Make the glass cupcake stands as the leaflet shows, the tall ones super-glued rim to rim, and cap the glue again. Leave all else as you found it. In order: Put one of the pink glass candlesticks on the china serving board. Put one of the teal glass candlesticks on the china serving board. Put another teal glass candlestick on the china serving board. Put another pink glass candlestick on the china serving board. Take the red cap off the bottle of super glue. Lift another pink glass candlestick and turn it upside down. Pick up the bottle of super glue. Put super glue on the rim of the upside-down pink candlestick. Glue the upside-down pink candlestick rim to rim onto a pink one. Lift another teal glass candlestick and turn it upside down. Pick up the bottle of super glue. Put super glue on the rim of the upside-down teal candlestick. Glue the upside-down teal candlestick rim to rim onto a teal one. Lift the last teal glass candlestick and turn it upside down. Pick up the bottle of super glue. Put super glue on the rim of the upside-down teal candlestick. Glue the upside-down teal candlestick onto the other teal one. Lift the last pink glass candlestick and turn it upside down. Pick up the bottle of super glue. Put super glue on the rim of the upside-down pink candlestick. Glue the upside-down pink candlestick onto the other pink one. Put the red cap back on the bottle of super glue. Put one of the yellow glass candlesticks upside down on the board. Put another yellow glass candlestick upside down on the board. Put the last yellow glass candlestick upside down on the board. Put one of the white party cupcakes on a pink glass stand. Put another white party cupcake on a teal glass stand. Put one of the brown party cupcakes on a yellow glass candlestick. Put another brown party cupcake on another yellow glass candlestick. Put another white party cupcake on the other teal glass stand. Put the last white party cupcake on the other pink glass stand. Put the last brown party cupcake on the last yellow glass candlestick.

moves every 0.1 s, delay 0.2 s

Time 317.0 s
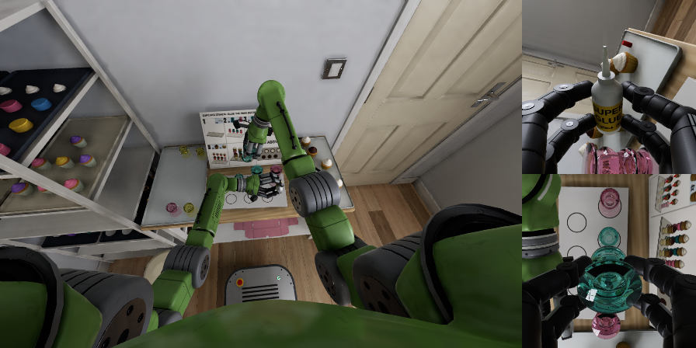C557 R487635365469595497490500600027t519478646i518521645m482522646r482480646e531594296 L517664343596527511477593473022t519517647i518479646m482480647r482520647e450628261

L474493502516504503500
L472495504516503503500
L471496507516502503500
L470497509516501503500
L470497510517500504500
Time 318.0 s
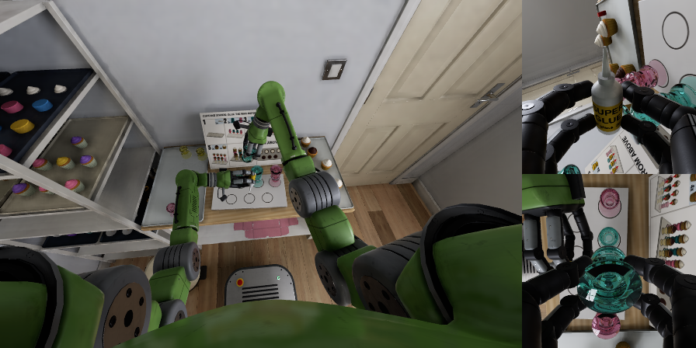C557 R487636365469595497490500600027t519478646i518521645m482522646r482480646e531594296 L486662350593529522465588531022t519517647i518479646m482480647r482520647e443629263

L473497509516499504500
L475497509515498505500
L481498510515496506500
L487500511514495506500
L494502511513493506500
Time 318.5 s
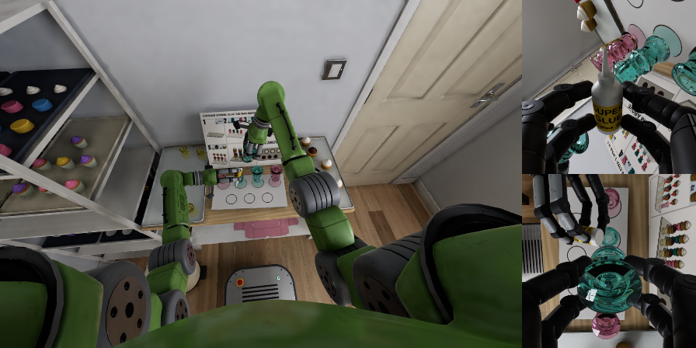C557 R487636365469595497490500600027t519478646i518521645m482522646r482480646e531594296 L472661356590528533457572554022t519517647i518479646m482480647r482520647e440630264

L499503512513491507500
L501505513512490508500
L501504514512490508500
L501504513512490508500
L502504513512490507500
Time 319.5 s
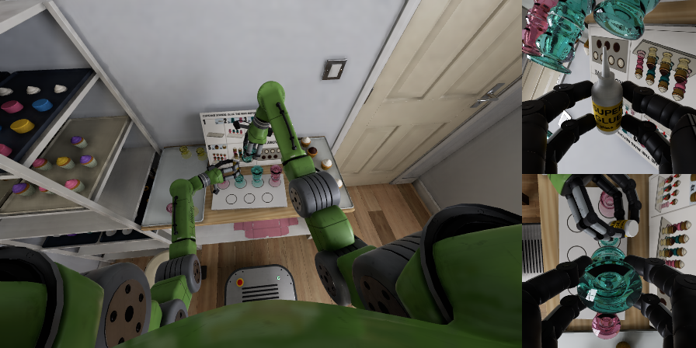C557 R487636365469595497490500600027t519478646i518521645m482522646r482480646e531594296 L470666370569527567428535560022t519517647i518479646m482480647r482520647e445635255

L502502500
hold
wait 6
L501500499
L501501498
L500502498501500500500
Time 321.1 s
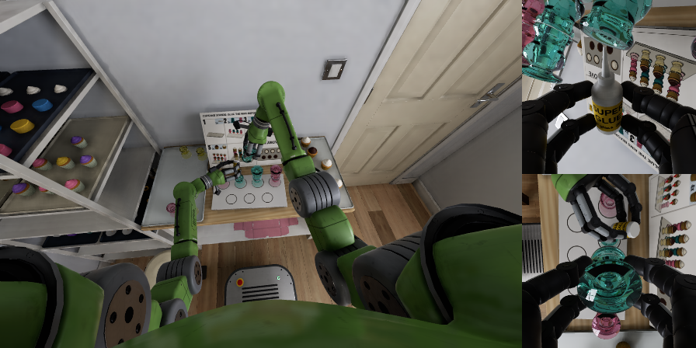C557 R487636365469595497490500600027t519478646i518521646m482522646r482480646e531594296 L470670371568526568427534559022t519517647i518479646m482480647r482520647e445636255

hold
hold
hold
L502499497
L504499496
L505499496
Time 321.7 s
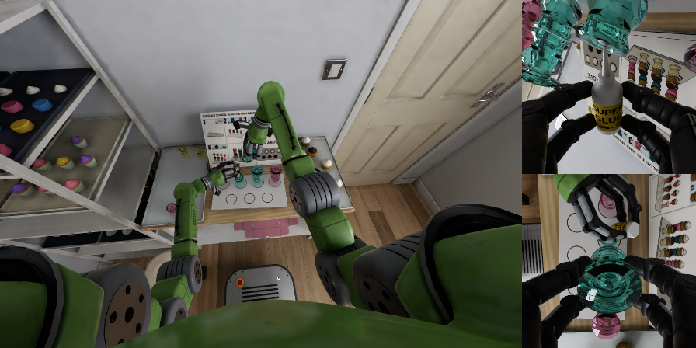C557 R487636365469595497490500600027t519478646i518521646m482522646r482480646e531594296 L470671371568526568427534559022t519517647i518479647m482481647r482520646e445636255

L505499496
L505499497
L505499497
L506499498
L506499499
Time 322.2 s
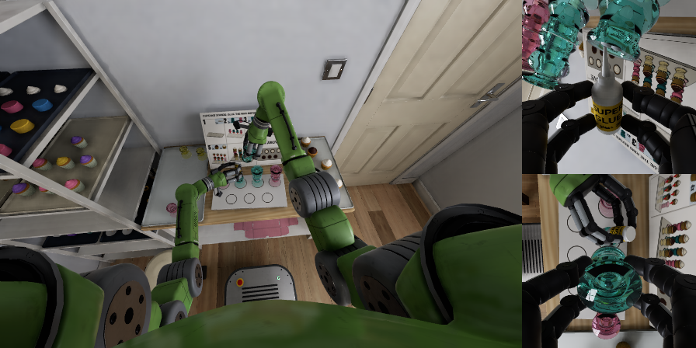C557 R487636365469595497490500600027t519478646i518521646m482522646r482480646e531594296 L472671369568526569427534559022t519517647i518479647m482481647r482520646e446637253

L506499500
L505500500
L505499501
L504499501
L504499502
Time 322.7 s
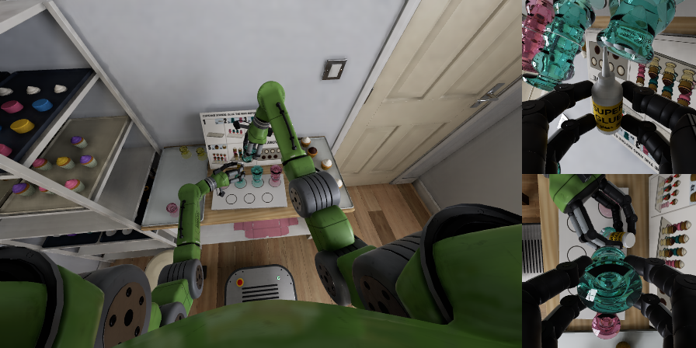C557 R487636365469595497490500600027t519478646i518521646m482522646r482480646e531594296 L475671370568526568427534559022t519517647i518479647m482481647r482520646e446637253

L504499502
L504499503
L503499503
L502499504
L501499504
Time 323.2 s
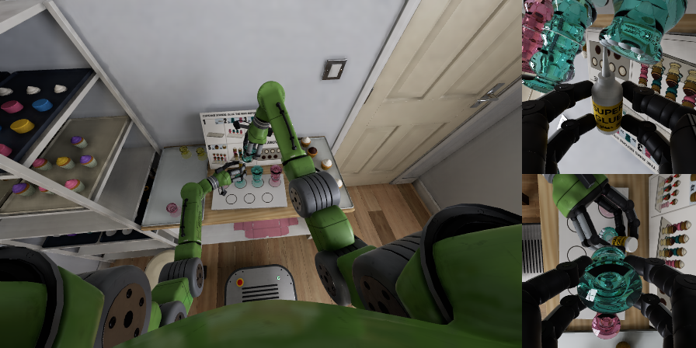C557 R487636365469595497490500600027t519478646i518521646m482522646r482480646e531594296 L477671371568526568427534559022t519517647i518479647m482481647r482520646e446637254

L501499504
Ri501484495m501481493r501514496 L501499504
Ri501484495m501481493r501514496 L500499504
Ri501484495m501481493r501514496 L499499503
Ri501484495m501481493r501514496 L498499503
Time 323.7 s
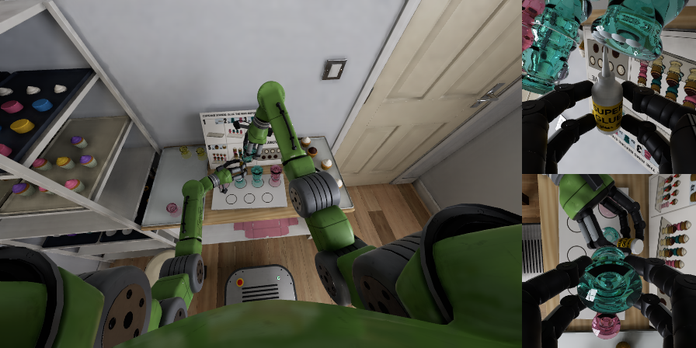C557 R487636365469595497490500600027t519478646i518521646m482522646r482480646e531594296 L477671374568526568427534559022t519517647i518479647m482481647r482520646e446636257

Ri501484495m501481493r501514496 L498499503
Ri501484495m501481493r501514496 L497499503
Ri501484495m501481493r501514496 L496499503
Ri501484495m501481493r501514496 L496499502
Ri501484495m501481493r501514496 L496499502
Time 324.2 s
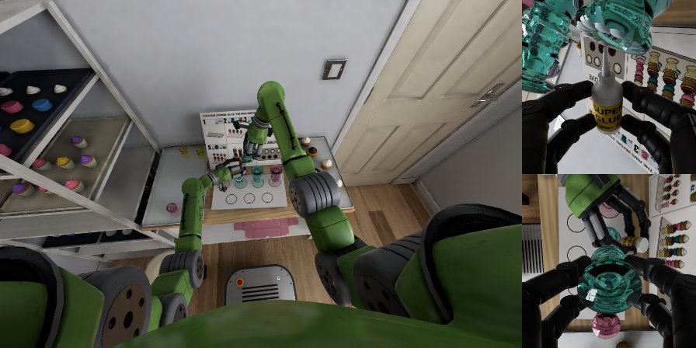C557 R487636365469595497490500600027t519478646i518521646m482522646r482480646e531594296 L476671376568526568427534559022t519517647i518479647m482481647r482520646e445636259

Ri501484495m501481493r501514496 L496499501
Ri501484495m501481493r501514496 L496499500
Ri501484495m501481493r501514496 L496499499
Ri501484495m501481493r501514496 L496499499
Ri501484495m501481493r501514496 L495499498
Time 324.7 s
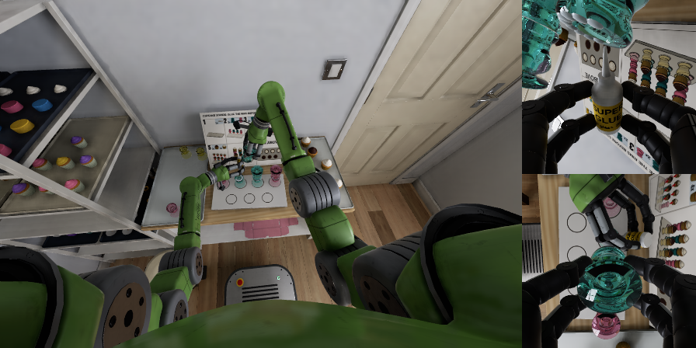C557 R487636365469595497490500600027t519478646i518521646m482522646r482480646e531594296 L473671377568526568427534559022t519517647i518479647m482481647r482520646e444636261

Ri501484495m501481493r501514496 L495500497
Ri501484495m501481493r502514496 L496499497
Ri501484495m501481493r502514496 L496499497
Ri502484495m501481493r502514496 L497499496
Ri502484495m501481493r502514496 L497500495
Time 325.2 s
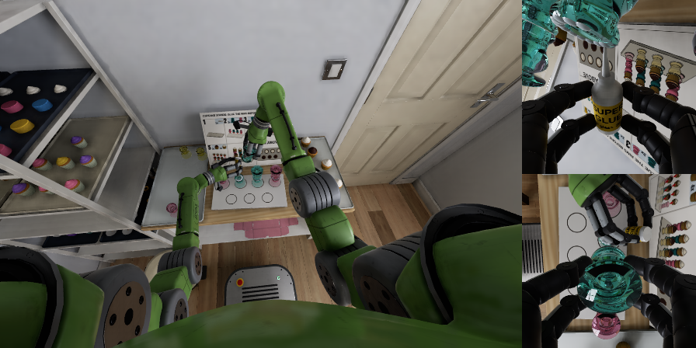C557 R487636365469595497490500600027t519478646i518521646m482522646r482480646e531594296 L471671377568526569427534559022t519517647i518479647m482481647r482520646e444636260

Ri502484495m502481493r502514496 L497500495
Ri502484495m502481493r502514496 L498499495
Ri502484495m502481493r502514496 L499499495
Rt499513495i502484495m502481493r502514496 L499499494
Ri502484495m502481493r502514496 L500499493
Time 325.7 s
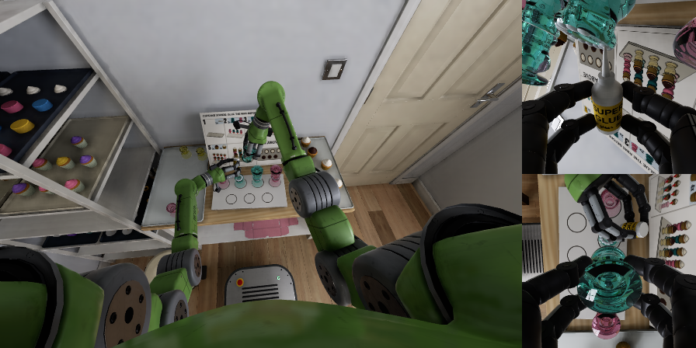C557 R487636365469595497490500600027t519478646i518521646m482522646r482480646e531594296 L469671375568526568427534559022t519517647i518479647m482481647r482520646e444636258

Ri502484495m502481493r502514496 L501499493
Ri502484495m502481493r502514496 L502499494
Ri502484495m502481493r502514496 L502498495
Ri502484495m502481493r502514496
Ri502484495m502481493r502514496 L501499498
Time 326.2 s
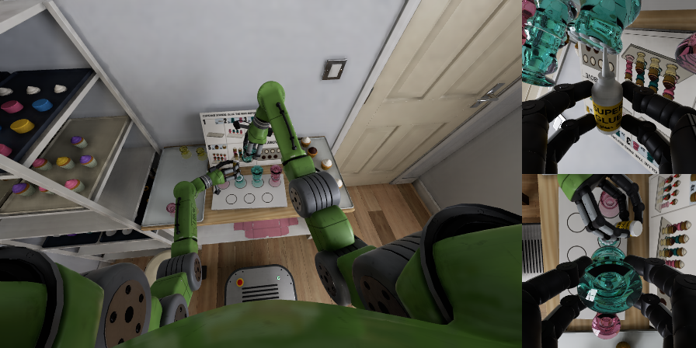C557 R487636365469595497490500600027t518478646i518521646m482522646r482480646e531594296 L469671372568526569427534559022t519517647i518479647m482481647r482520646e445637256

Ri502484495m502481493r502514496
Ri502484495m502481493r502514496
Ri502484495m502481493r502514496
Ri502484495m502481493r502514496 L501498499
Ri502484495m502481493r502514496 L501497498
Ri502484495m502481493r502514496 L500495498
Ri502484495m502481493r502514496 L500494499
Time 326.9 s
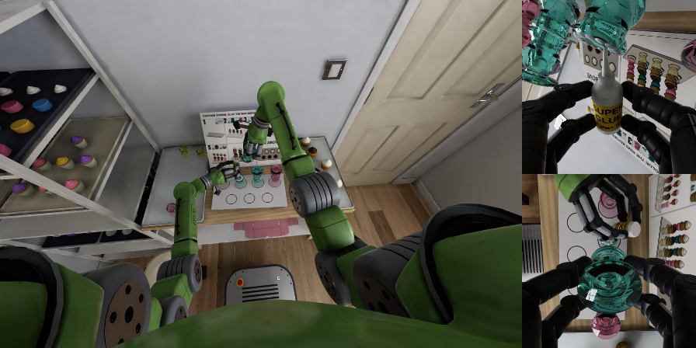C557 R487636365469595497490500600027t518478646i518521646m482522646r482480646e531594296 L469670371568526568427534559022t519517647i518479647m482481647r482520646e445637255

Ri502484495m502481493r502514496 L500492499
Ri502484495m502481493r502514496 L501492498499501500500
Ri502484495m502481493r502514496 L501492495496503498500
Ri502484495m502481493r502514496 L501492492494505496500
Ri502484495m502481493r502514496 L500493488491507494500
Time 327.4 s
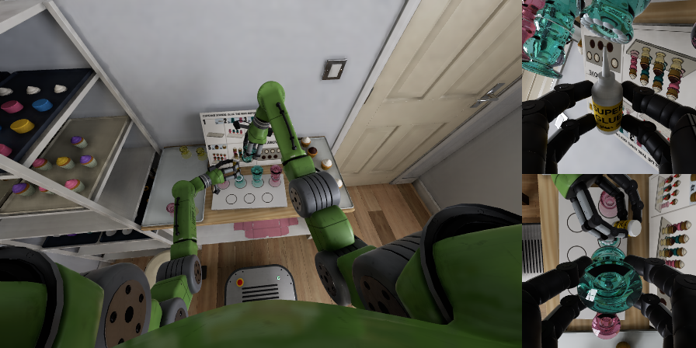C557 R487636365469595497490500600027t518478646i518521646m482522646r482480646e531594296 L470667371569527567428536560022t519517647i518479647m482481647r482520646e445636255

Ri502484495m502481493r502514496 L499494485489509493500
Ri502484495m502481493r502514496 L499494483487510492500
Ri502484495m501481493r502514496 L500494483486511492500t500495498m499506498
Ri502484495m501481493r502514496 L502494483486511492500
Ri502484495m501481493r502514496 L503496482486511492500
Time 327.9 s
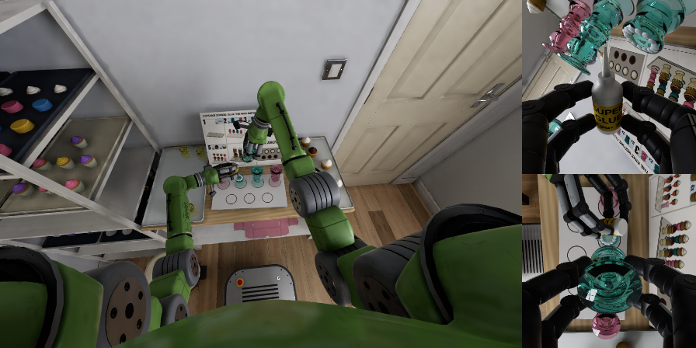C557 R487636365469595497490500600027t518478646i518521646m482522646r482480646e531594296 L470664363582530549444557560022t519517647i518479647m482481647r482520646e442633260

Ri502484495m501481493r502514496 L507496483486509492500
Ri502484495m501481493r502514496e500501501 L514496484484507493500e498491510
Ri502484495m501481493r502514496 L523498485483505494500
Ri502484495m501481493r502514496 L529500487482503495500
Ri501484495m501481493r502514496 L534501487481502495500
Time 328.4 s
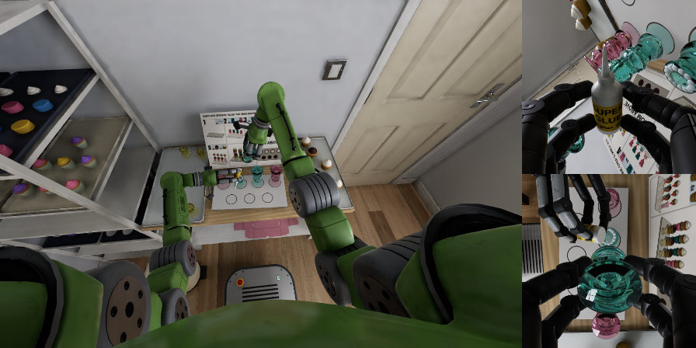C557 R487636365469595497490500600027t518478646i518521646m482522646r482480646e531595296 L475663354591529529460578548022t519517647i518479647m482481647r482519646e441630263

Ri501484495m501481493r502514496 L536500488481501495500
Ri501484495m501481493r502514496 L537501488482500496500
Ri501484495m501481493r502514496 L536501488482500496500
Ri501484495m501481493r502514496 L536501487481500496500
Ri501484495m501481493r501514496 L535501488481500496500
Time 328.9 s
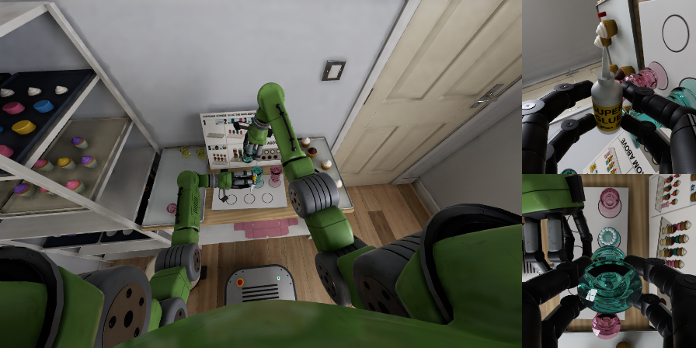C557 R487637365469595497490500600027t518478646i518521646m482522646r482480646e531595296 L494664347594529518467593518022t519517647i518479647m482481647r482519646e445630262

R499500499500500499500i501484495m501481493r501514496 L534502489482499496500
R497502499500500498500i501484495m501481493r501514496 L533503491482498496500
R494504498501500497500i501484495m501481493r501514496 L531504493482497496500
R492507497501500495500i501484495m501481493r501514496 L528504496482495496500
R489509497501500494500i501484495m501481493r501514496 L527505498482494497500
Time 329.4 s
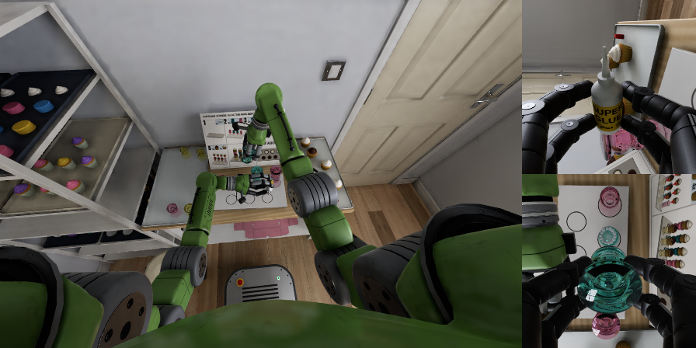C557 R486638365471596497490500600027t518478646i518521646m482522646r482480646e529595297 L512666343596527510474595485022t519517647i518479647m482481647r482519646e449630261

R488510497502500493500i501484495m501481493r501514496 L527506498482493497500
R487511497502500492500i501484495m501481493r501514496 L526506499483493497500
R487512496502500492500i501484495m501481493r501514496 L525506499483493497500
R487512496502500492500i501484495m501481493r501514496 L525505499483493497500
R488512496501500492500i501484495m501481493r501514496 L526506499482493497500
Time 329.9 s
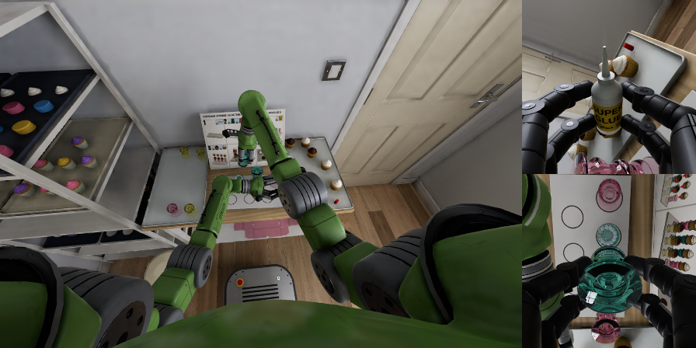C557 R480644364485599500490499600027t518478646i518521646m482522646r482480646e523597297 L526669343596526513483586452022t519517647i518479647m482481647r482519646e453630262

R487511497501500492500i501484495m501481493r501514496 L527506499482493497500
R487511497502500492500i501484495m501481493r501514496 L527506500483493498500
R489512497502500493500i501484495m501481493r501514496 L526506499483493498500
R491511498502500494500i501484495m501481493r501514496 L526505499483492497500
R493510498501500496500i501484495m501481493r501514496 L524506498482492497500
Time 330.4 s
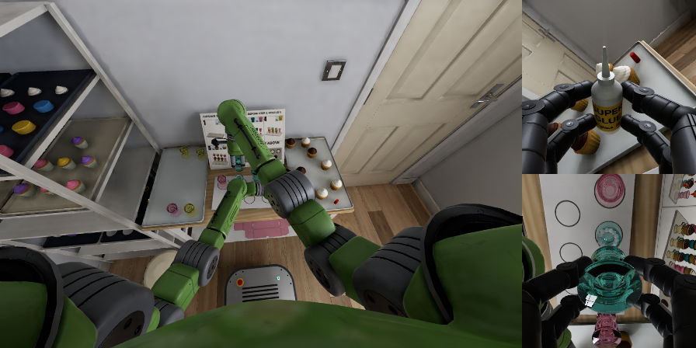C557 R474652363499600502490498599027t518478646i518521646m482522646r482480646e515597298 L540672343595526516495566425022t519517647i518479647m482481646r482519646e457630264

R496510498501500498500i501484495m501481493r501514496 L520509498482493497500
R498511498501500499500i501484495m501481493r501514496 L517512499483493497500
R500511499i501484495m501481493r501514496 L514514499483493496500
R501511499i501484495m501481493r501514496 L511515499483494496500
R501511499i501484495m501481493r501514496 L509517499483494496500
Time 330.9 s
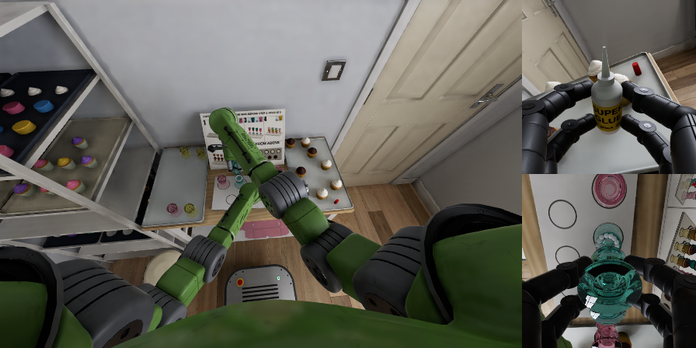C557 R472658363504600503490498599027t518478646i518521646m482522646r482480646e513598298 L550678344594526520509538408022t519517647i518479647m482481646r482519646e462629267

R500511498i501484495m501481493r501514496 L508517499483493496500
R500511498i501484495m501481493r501514496 L507516499485494497500
R500511498i501484495m501481493r501514496 L505514500488495498500
R501512498i501484495m501481493r501514496 L504513500492497498500e507497511
R500510499i501484495m501481493r501514496 L502511499495498499500
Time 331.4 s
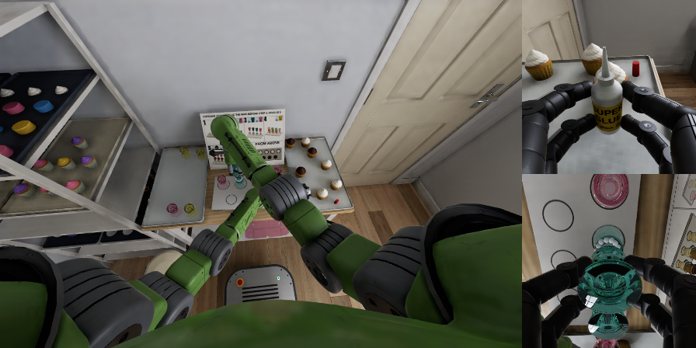C557 R472665363504600503490498599027t518478646i518521646m482522646r482480646e513601298 L554687344594526523521510403022t519517647i518479647m482481646r482519646e465629271

R500508499i501484495m501481493r501514496 L501508499
R500504499i501484495m501481493r501514496 L500505499
R500502499i501484495m501481493r501514496 L500503500
Ri501484495m501481493r501514496 L500501499
R501499498i501484495m501481493r501514496
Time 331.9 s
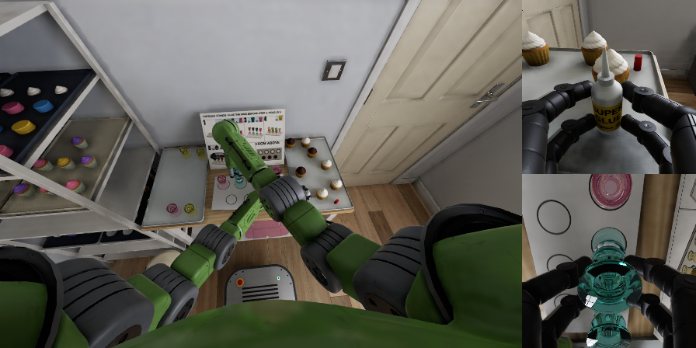C557 R471669363504600503490498599027t518478646i518521646m482522646r482480646e513603298 L555691344594526523522506403022t519517647i518479647m482481646r482519646e467629274

Ri501484495m501481493r501514496
Ri501484495m501481493r501514496
Ri501484495m501481493r501514496
Ri501484495m501481492r501514496 L500500499
Ri501484495m501481492r501514496
Ri501484495m501481493r501514496 L500501499
Ri501484495m501481493r501514496 L501502499
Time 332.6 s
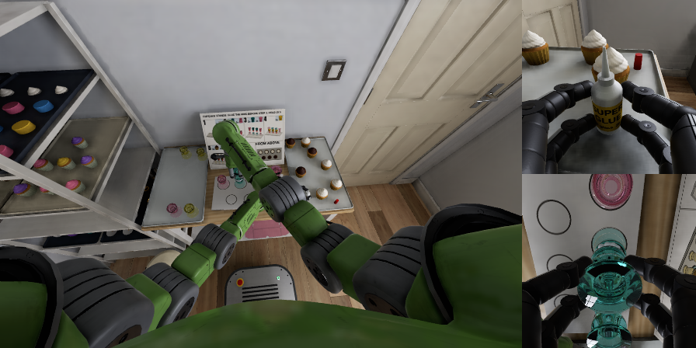C557 R472669363504600503490497599027t518478646i518521646m482522646r482480646e513603298 L555692344594526523522506403022t519517647i518479647m482481646r482519646e467629274

Ri501484495m501481493r501514496 L500502499
Ri501484495m501481493r501514496 L500502499
Ri501484495m501481493r501514496 L500502499
Ri501484495m501481493r501514496 L500503498
Ri501484495m501481493r501514496 L500503498
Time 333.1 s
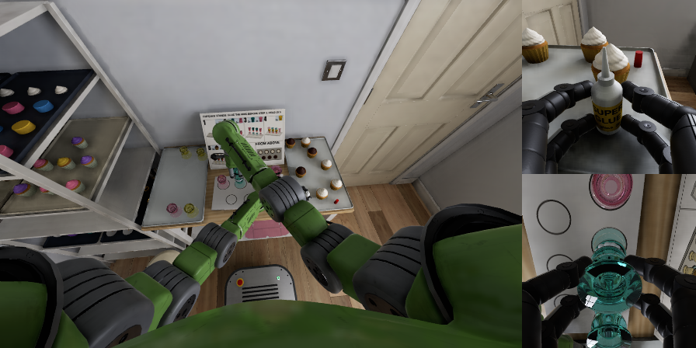C557 R472669363504600503490497599027t518478646i518521646m482521646r482480646e513603298 L555693344594526523522506403022t519517647i518479647m482481646r482519646e467629275

Ri501484495m501481493r501514496 L500499499
Ri501484495m501481493r501514496
Ri501484495m501481493r501514496
Ri501484496m501481493r501514496
Ri501484496m501481493r501514496
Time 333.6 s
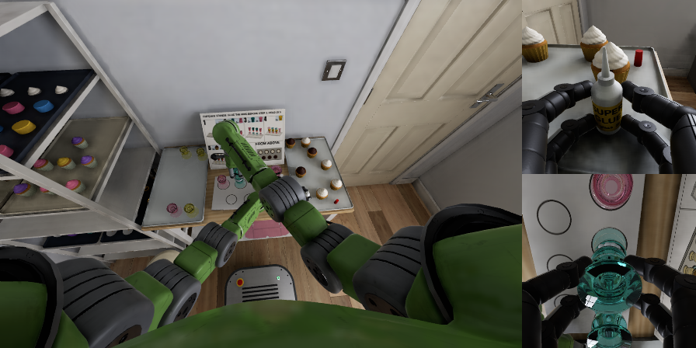C557 R472669363504600503490497599027t518478646i518521646m482521646r482480646e513603298 L555694344594526523522506403022t519517647i518479647m482481646r482519646e468629275

Ri501484495m501481493r501514496
Lt500496499m499505498r500495498
Lt500498499i500503499m500502499r500498499
Lt500501500i500499500m500499500r500501500
Lt500501500
Lt500502500i500498500m500498500r500502500
Lt500502500i500498500m500498500r500502500
Lt500504500i500496500m500496500r500504500
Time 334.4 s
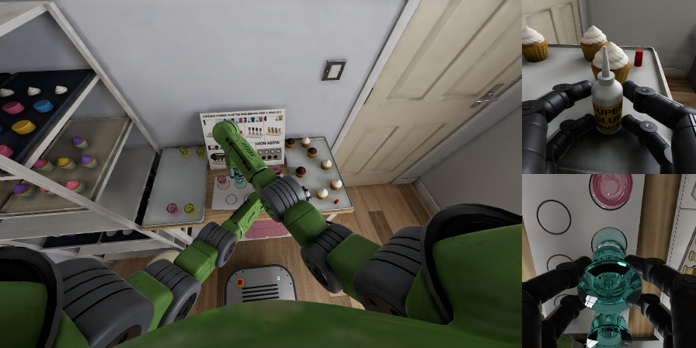C557 R472669363504600503490497599027t518478646i518521646m482521646r482480646e513603298 L555694344594526523522506403025t519518647i518477647m482479646r482521646e468629275

Lt500510500i500491500m500491500r500509500
Lt500514499i500488499m500487500r500513500
Li500492499m500491500r500510500
Li500496500r500505500
hold
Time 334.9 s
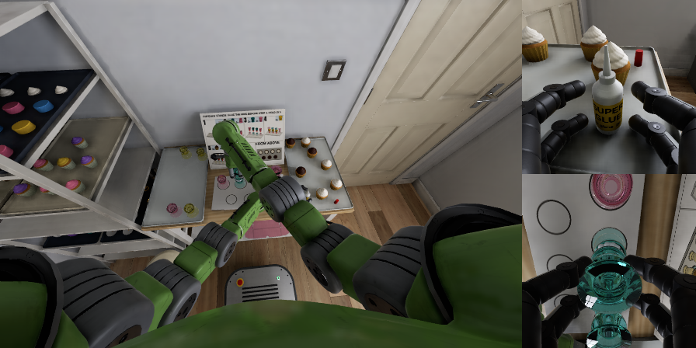C557 R472669363504600503490497599027t518478646i518521646m482521646r482480646e513603298 L555694344594526523522506403051t519533646i518466646m482467646r482533646e468629275

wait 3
R500500499
R501501499
R501502500
R501503500
R500503499
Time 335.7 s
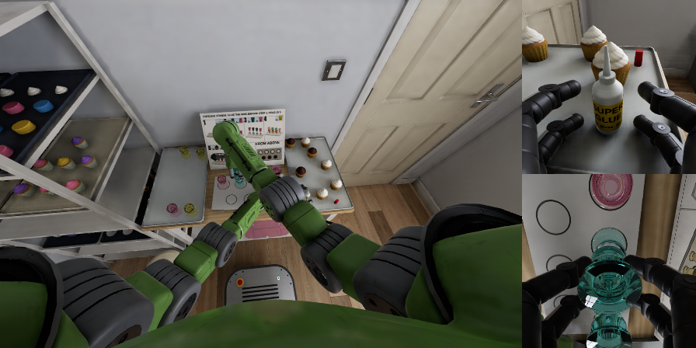C557 R472670363504600503490498599027t518478646i518521646m482521646r482480646e513603298 L555694344594526523522506403053t519534646i518466647m482467646r482534646e468629275

R499501499
R499501499
R500501499
R501501499
R501501499
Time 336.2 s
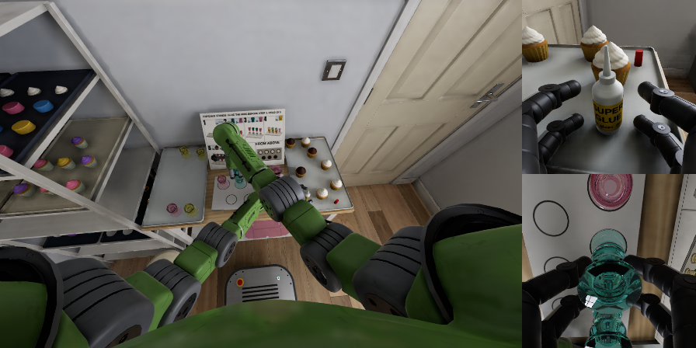C557 R472671363504600503490498599027t518478646i518521646m482521646r482480646e513604298 L555694344594526523522506403053t519534646i518466647m482467646r482534646e468629275

R500501499
R500501499
R500502499
R500499499
hold
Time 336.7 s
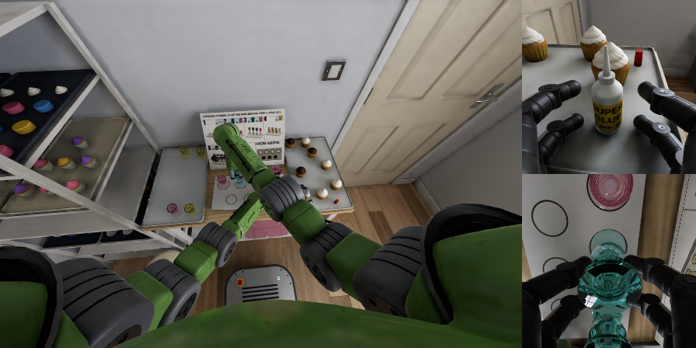C557 R471672363504600503490497599027t518478646i518521646m482521646r482480646e513604299 L555693344594526523522506403053t519534646i518466647m482467646r482534646e468629275

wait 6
R500500499
R500501499
hold
R501502499
hold
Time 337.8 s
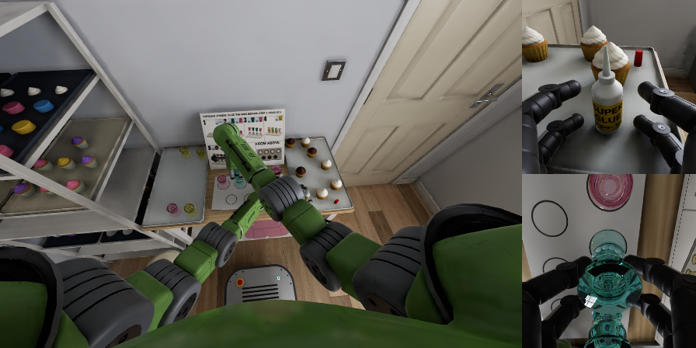C557 R471672364504600503490497599027t518478646i518521646m482521646r482480646e512604299 L555693344594526523522506403053t519534646i518466647m482467646r482534646e468629275

hold
hold
hold
hold
hold
hold
hold
hold
hold
hold
hold
hold
hold
hold
hold
hold
hold
hold
hold
hold
hold
hold
hold
hold
hold
hold
hold
hold
hold
hold
hold
hold
hold
hold
Ri501484495m501482494r501514496
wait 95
Rt500513495i500483494m500483494r500515495
hold
hold
hold
hold
hold
hold
hold
hold
hold
hold
hold
hold
hold
hold
hold
hold
hold
hold
hold
hold
hold
hold
hold
hold
hold
hold
hold
hold
hold
hold
hold
hold
hold
hold
hold
hold
hold
hold
hold
hold
hold
hold
hold
hold
R501500498
R501499498
R500498499
R500496499
hold
hold
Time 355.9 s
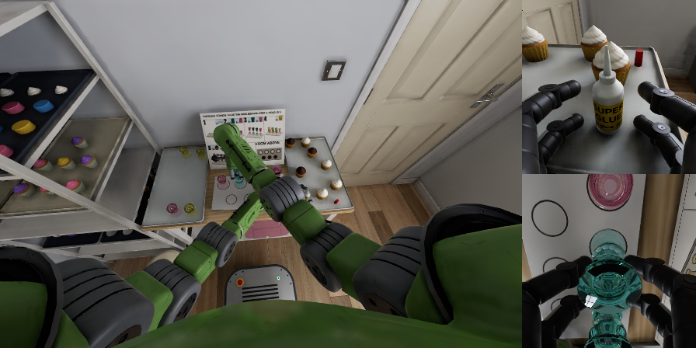C557 R472672363504600503490498599027t519478645i518521646m482521646r482480646e513604298 L555694344594526523522506403053t519534646i518466647m482467646r482534646e468629275

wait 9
Ri501483493m501483494r501515495
R501499499i501483493m501483494r501515495
R501500499i501483493m501483494r501515495
R500500498i501483494m501483494r501515495
Ri501483494m501483494r501515495
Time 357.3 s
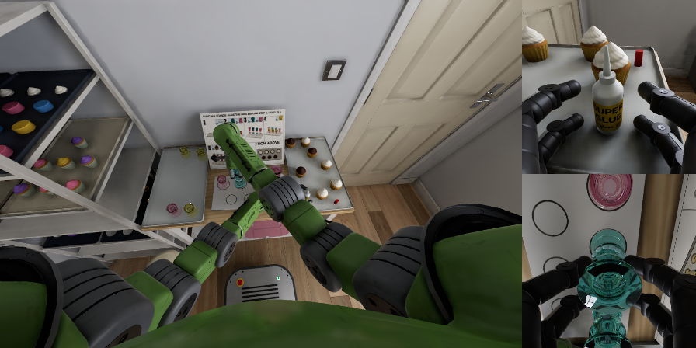C557 R472672363504600503490497599027t519478645i518521645m482521646r482480646e513604298 L555694344594526523522506403053t519534646i518466647m482467646r482534646e468629275

R500500499i501483494m501483494r501515495
R500500499i501483494m501483494r501515495
Ri501483494m501483494r501515495
R500499499i501483494m501483494r501515495
Ri501483494m501483494r501515495
